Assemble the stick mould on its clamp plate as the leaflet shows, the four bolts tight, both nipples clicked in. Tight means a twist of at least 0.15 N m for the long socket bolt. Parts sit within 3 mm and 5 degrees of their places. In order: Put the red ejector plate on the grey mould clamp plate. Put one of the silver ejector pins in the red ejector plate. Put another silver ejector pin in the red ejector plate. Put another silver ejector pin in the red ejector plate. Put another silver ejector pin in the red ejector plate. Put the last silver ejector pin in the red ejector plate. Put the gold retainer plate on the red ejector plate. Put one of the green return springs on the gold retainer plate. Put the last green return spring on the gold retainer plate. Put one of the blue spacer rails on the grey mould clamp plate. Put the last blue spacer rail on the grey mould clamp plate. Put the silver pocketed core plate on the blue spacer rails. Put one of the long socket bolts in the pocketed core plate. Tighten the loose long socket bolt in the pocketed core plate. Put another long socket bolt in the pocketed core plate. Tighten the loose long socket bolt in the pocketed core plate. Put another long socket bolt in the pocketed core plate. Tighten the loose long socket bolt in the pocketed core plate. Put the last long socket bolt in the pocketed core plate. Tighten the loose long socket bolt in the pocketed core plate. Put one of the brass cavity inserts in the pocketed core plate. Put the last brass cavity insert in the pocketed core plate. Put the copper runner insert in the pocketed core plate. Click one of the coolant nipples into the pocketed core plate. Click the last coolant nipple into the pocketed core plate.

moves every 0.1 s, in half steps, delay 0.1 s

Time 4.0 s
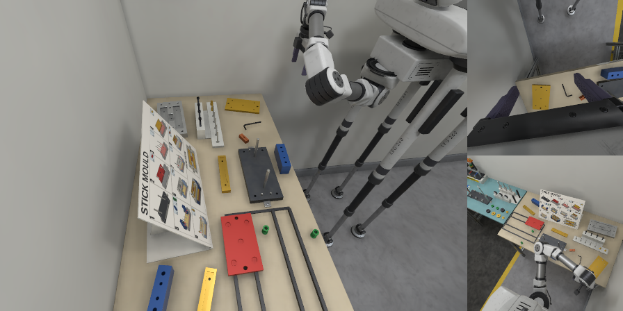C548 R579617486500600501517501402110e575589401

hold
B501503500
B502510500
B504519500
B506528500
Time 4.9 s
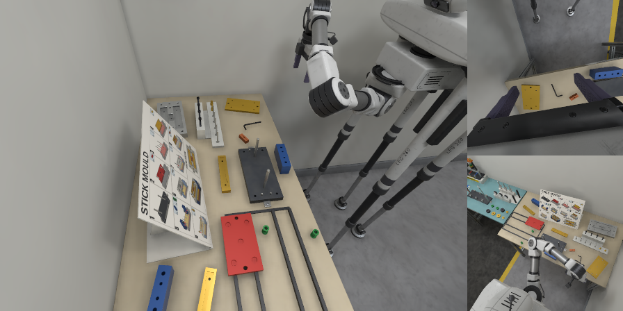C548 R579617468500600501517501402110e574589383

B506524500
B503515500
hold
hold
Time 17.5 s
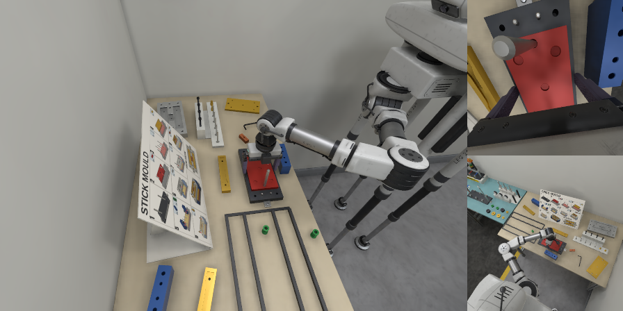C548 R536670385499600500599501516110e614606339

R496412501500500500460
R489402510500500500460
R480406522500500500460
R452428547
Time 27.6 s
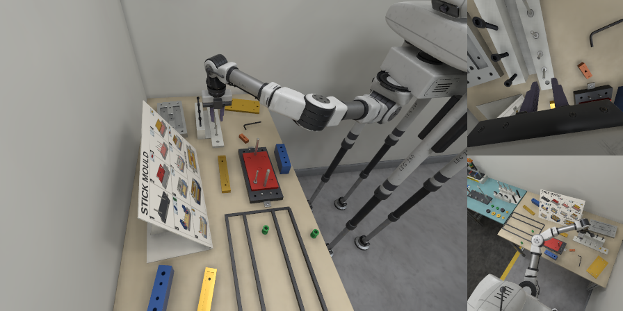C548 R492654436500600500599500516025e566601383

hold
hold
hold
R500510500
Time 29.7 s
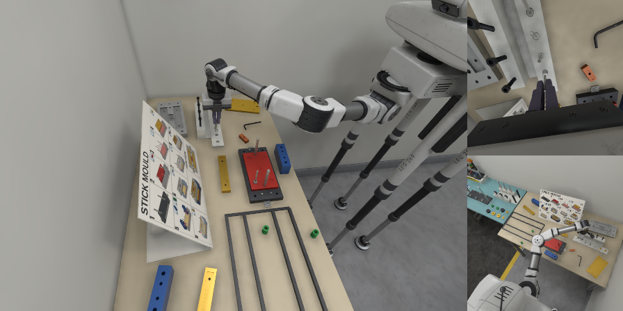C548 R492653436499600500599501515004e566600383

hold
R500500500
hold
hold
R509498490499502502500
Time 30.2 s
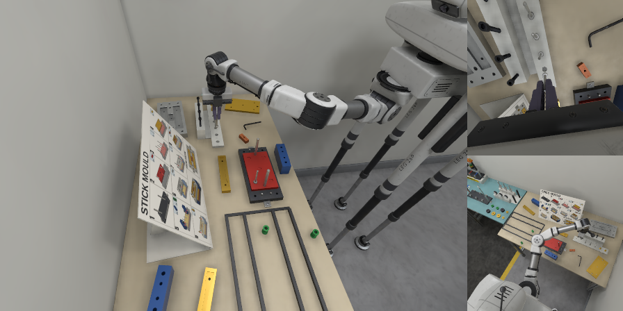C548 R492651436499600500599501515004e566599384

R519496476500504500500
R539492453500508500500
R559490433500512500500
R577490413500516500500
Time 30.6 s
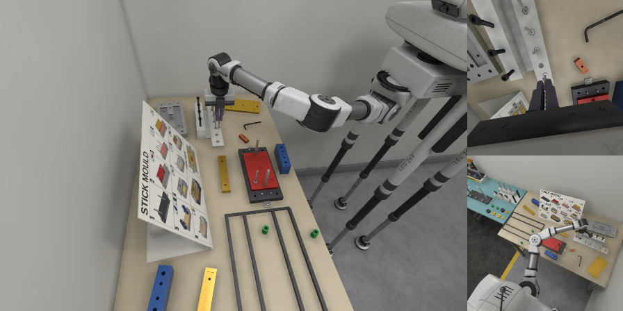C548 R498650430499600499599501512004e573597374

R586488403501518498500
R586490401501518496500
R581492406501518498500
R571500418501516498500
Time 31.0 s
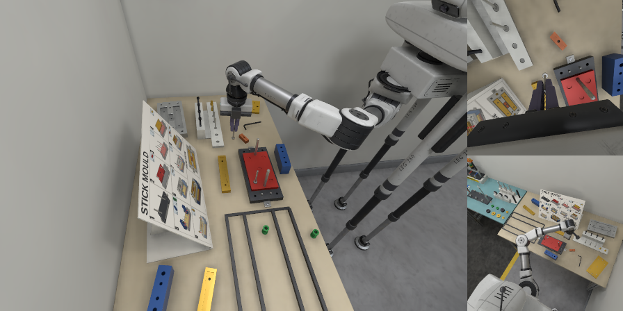C548 R514648411499600500600501500004e590596356

R562508431501514498500
R543522454501510498500
R528532474499506498500
R513532489
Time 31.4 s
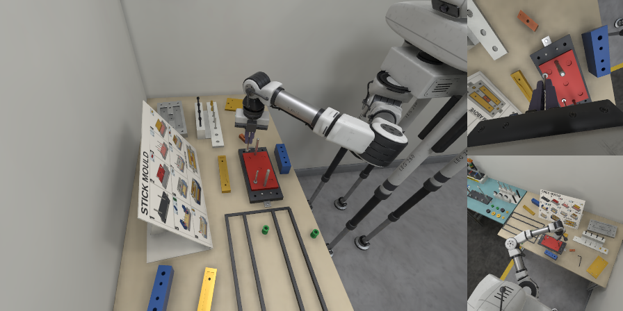C548 R525650399499600500600501491004e600598348

R503522497500502500500
R501512498
R500508500
hold
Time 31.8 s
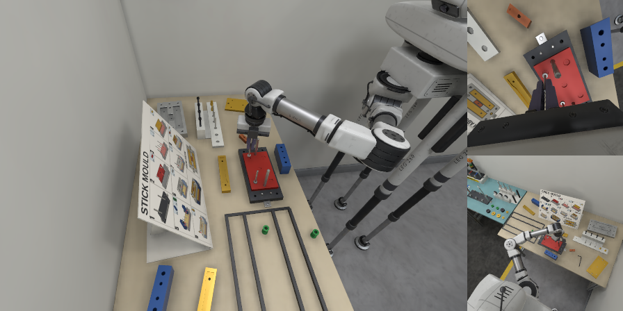C548 R526654398499600500599501490004e601600347

hold
hold
R502506499
R502514499
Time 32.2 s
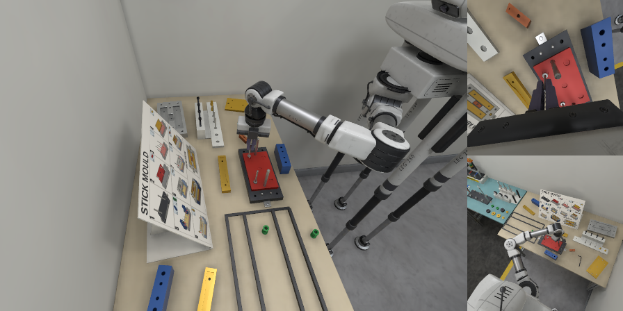C548 R526655398499600500599501490004e601600347

R502518501
R499516502
R500510500
R500506500
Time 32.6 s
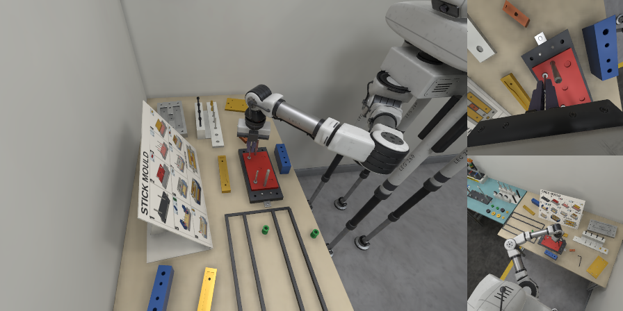C548 R526658398499600500599501490004e601601346

hold
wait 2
R500502500500500500514
hold
R500500500
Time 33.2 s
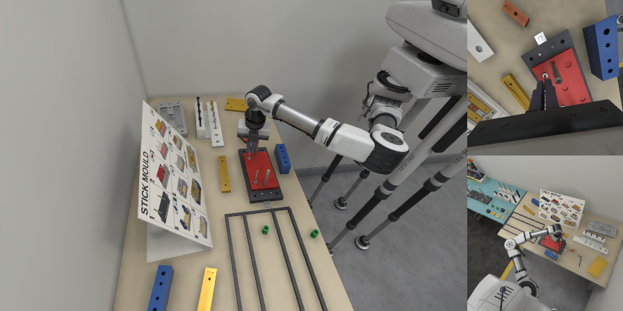C548 R526658398499600500599501490007e601601346

hold
hold
R500500500
hold
hold
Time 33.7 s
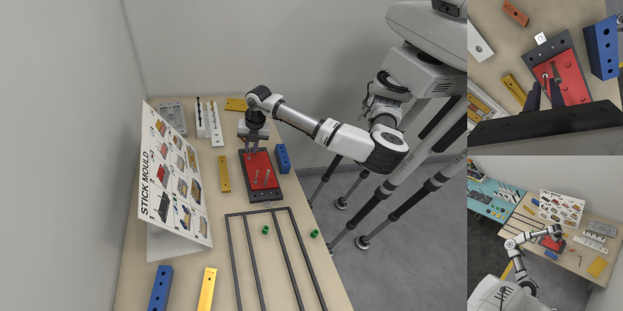C548 R526658398499600500599501490018e601601346

R500486500
R498468501
R495442503
R491424512500500500507
R474424535
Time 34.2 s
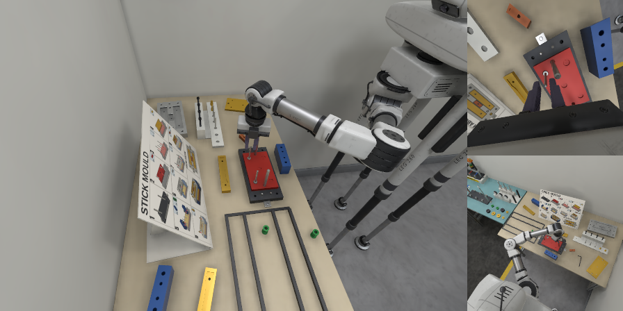C548 R525650398499600500599501490018e600597348

R455436560
R436460586
R426476598
R422492608
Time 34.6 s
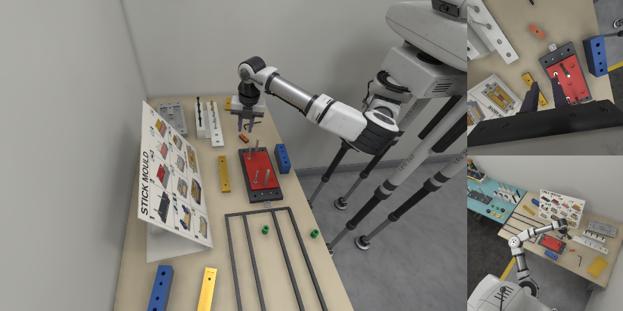C548 R516639411500600500599500490025e586592360

R419498611
R418506615
R420516613
R433536598
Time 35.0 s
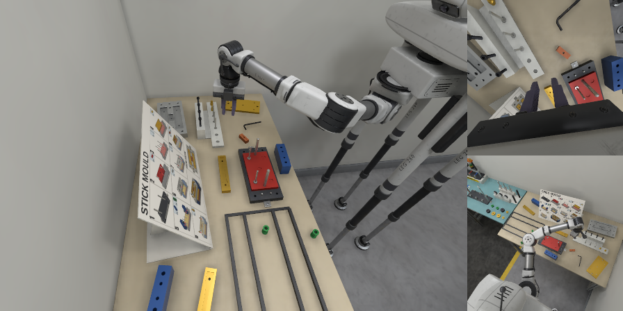C548 R500639434500600500599500490025e569593381

R448554573
R466564541
R481564518
R493550502
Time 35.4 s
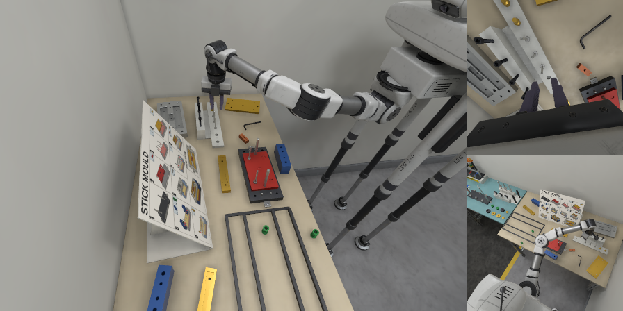C548 R491649447500600500599500490025e562599392

R498530499
R501514498
R500506500
hold
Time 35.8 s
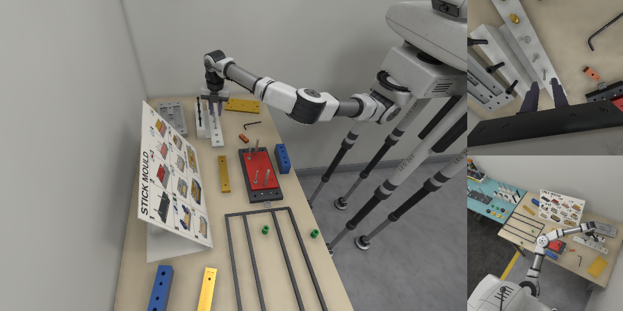C548 R490654447499600500599501490025e562601391

hold
hold
R499510502
R499520504
R499536504
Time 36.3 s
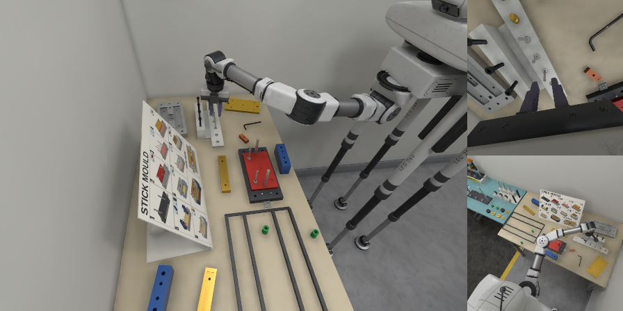C548 R490656447499600500599501490025e562602391

R499544502
R500540500
R498526499500500500475
R498512499
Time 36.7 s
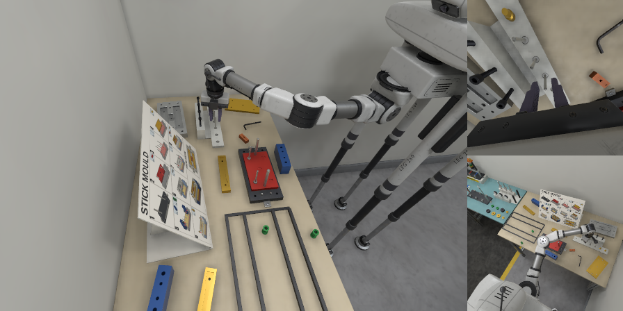C548 R490664447499600500599501490025e562605391

R500506500
hold
hold
hold
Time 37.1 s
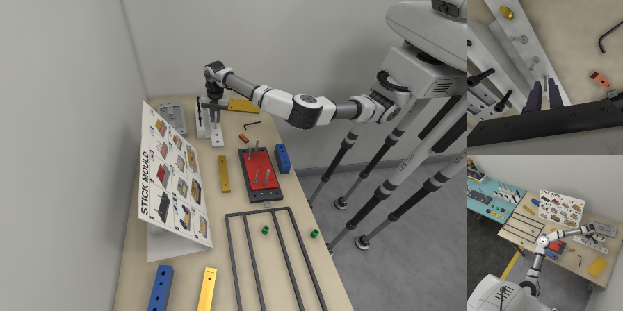C548 R490664447499600500599501490005e561606391

hold
hold
R499478502
R499454502
R499432502
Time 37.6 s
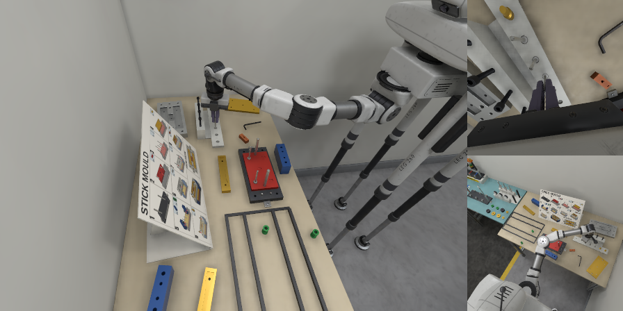C548 R490662448499600500599501490005e562604392

R499430502
R499452502
R499480502
hold
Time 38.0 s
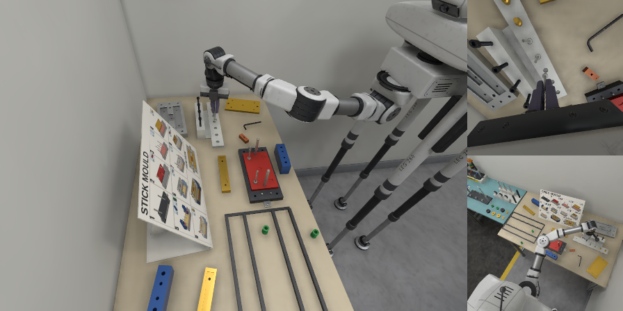C548 R490651448499600500599501490005e562599393

hold
hold
R501486498
R501472496
R510448484
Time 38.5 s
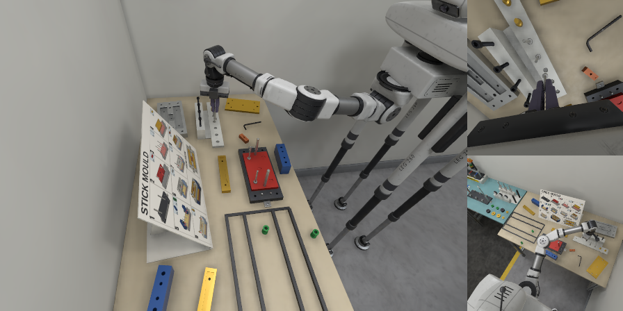C548 R490649448500600500599500490005e562598393

R522438464
R545442433
R564460407
R576482392
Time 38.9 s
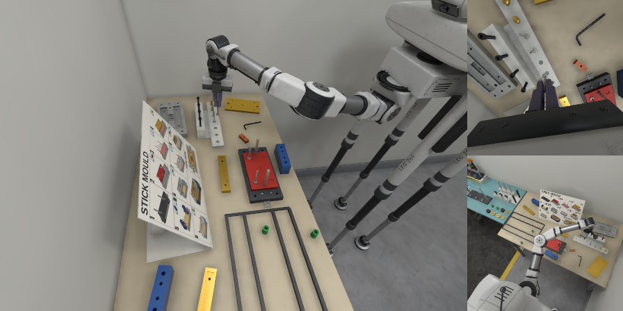C548 R496638439499600500599501490005e570592381

R581496389
R586502388
R589502389
R589500389
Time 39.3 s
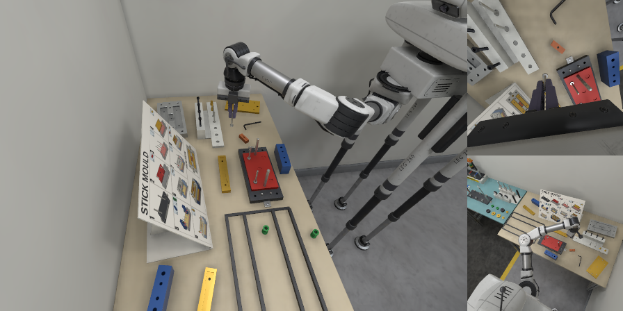C548 R512637417499600500599501490005e587591360

R585502390
R578510392
R572522401
R558542422
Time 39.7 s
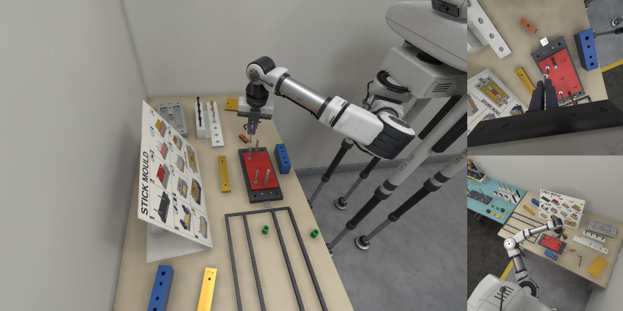C548 R528638395499600500599501490005e607593346

R542560445
R522568473
R509564490
R502546501
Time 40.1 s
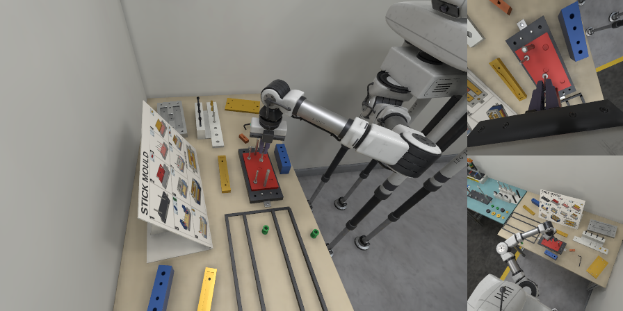C548 R536649385499600500599501490005e615599341

R500528500
R498512499
R498506499
hold
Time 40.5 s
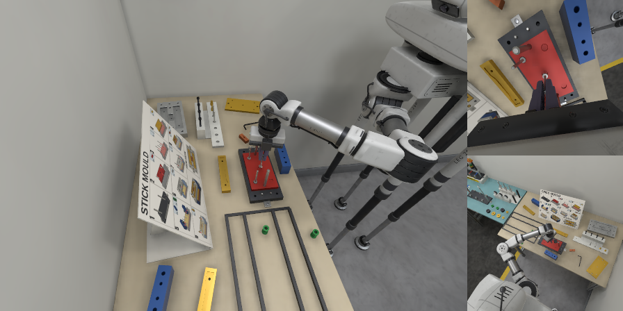C548 R536655385499600500599500490005e614601340

hold
hold
R500506500
R500514500
R500518500
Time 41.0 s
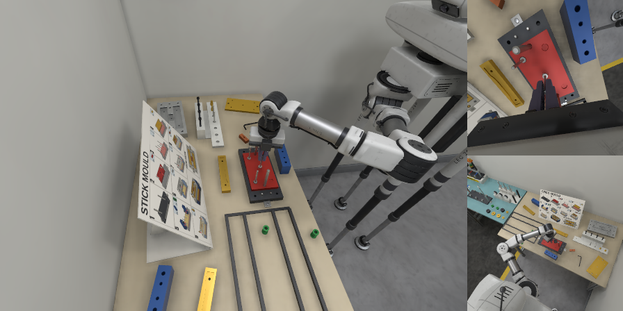C548 R536656385499600500599501490005e614602340

R500516500
R500510500
hold
R500502500
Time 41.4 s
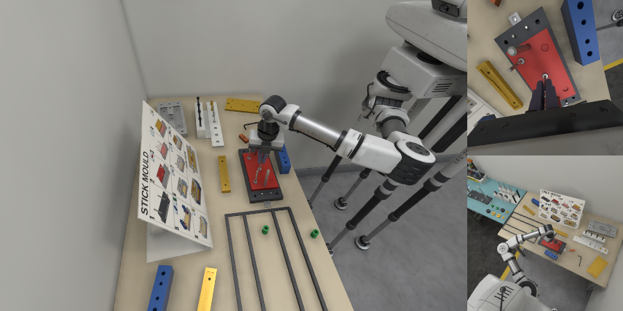C548 R536658385499600500599501490005e614603340

hold
hold
R500502500500500500514
R500500500
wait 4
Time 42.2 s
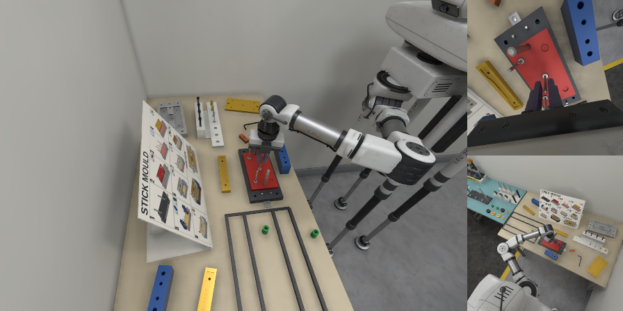C548 R536658385499600500599501490019e614603340

hold
R500484500
R500466500
R494444507
R487434519500500500507
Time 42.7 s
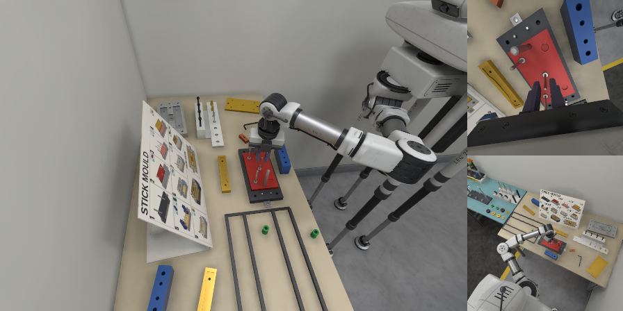C548 R536654385499600500599501490019e614600341

R466440551
R447454583
R428474609
R421488620
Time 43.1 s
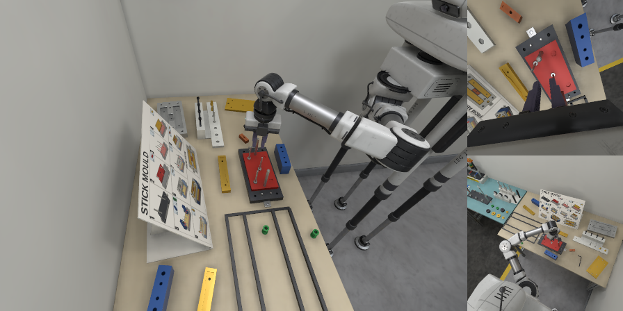C548 R528643397499600500599501490026e600594349

R420498624
R423502627
R422502624
R420502622
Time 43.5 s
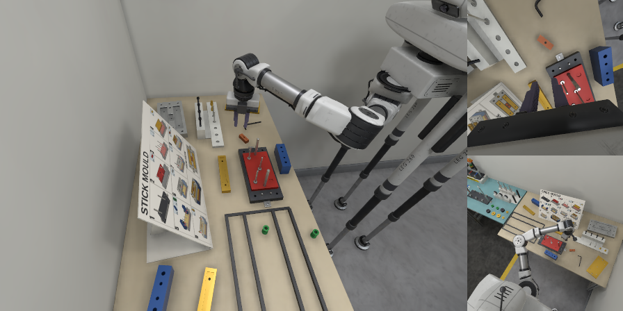C548 R512642422500600500599500490026e579593367

R416504621
R417510619
R423520610
R434530594
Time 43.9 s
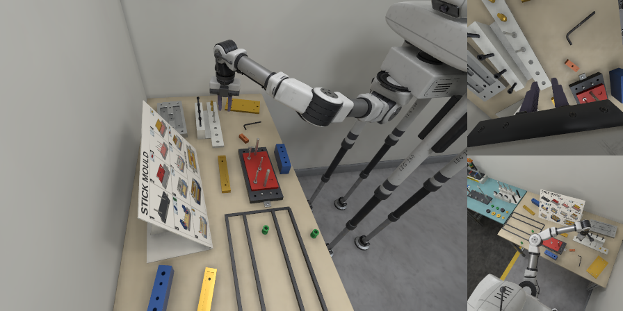C548 R496643446500600500599500490026e564595391

R453542562
R472552534
R489546511
R497532505
